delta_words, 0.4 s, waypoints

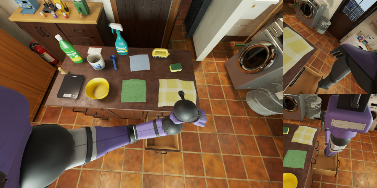R 264 526 73, 0 100 0, 100 0 -6, 93, tips 15 -10 122, 21 103 119, 4 105 123, -13 105 119, -28 101 98. Base. Camera 1308, 0 93 36, 100 0 0

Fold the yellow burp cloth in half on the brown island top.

R right 3 down 9 away 10 ccw 3 tipright 3 close 15t500512500i500490503m500488500r500488500l500492504
